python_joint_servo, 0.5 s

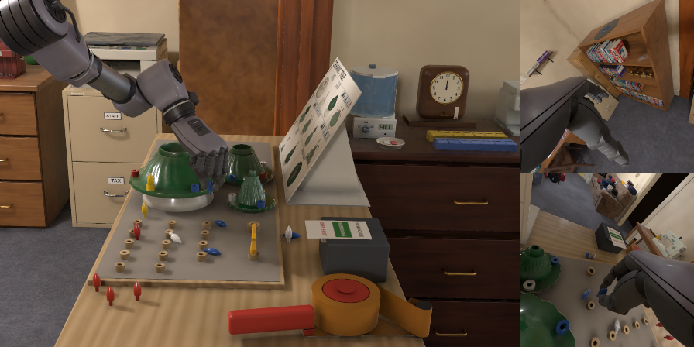R joints -37 35 98 -8 -72 116, 180 -564 965, 0 -2 -100, -7 -100 2, 0, tips 14 36 124, 21 57 126, 5 45 63, -12 43 56, -28 40 51. L joints -5 128 127 86 -36 55, 488 386 1467, 0 0 -100, -100 0 0, 96, tips 15 12 123, 26 -105 124, 5 -106 125, -16 -106 122, -40 -102 103. Torso joints 803. Base. Camera -838 -1246 1439, 82 46 -34, 50 -87 3
right.servo_j([-0.649, 0.604, 1.717, -0.141, -1.255, 2.032])
right.gripper.move(0.000)
right.move_thumb(0.014, 0.036, 0.124)
right.move_index(0.021, 0.057, 0.126)
right.move_middle(0.005, 0.045, 0.063)
right.move_ring(-0.012, 0.043, 0.056)
right.move_little(-0.028, 0.040, 0.051)
left.servo_j([-0.088, 2.239, 2.223, 1.498, -0.623, 0.955])
left.gripper.move(0.096)
left.move_thumb(0.015, 0.012, 0.123)
left.move_index(0.026, -0.105, 0.124)
left.move_middle(0.005, -0.106, 0.125)
left.move_ring(-0.016, -0.106, 0.122)
left.move_little(-0.040, -0.102, 0.103)
torso.move(0.803)
base.move(0.000, 0.000, 0.000)

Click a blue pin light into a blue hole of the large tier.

right.servo_j([-0.738, 0.573, 1.818, -0.299, -0.976, 1.701])
right.move_thumb(0.018, 0.050, 0.119)
right.move_index(0.020, 0.042, 0.120)
right.move_middle(0.005, 0.044, 0.063)
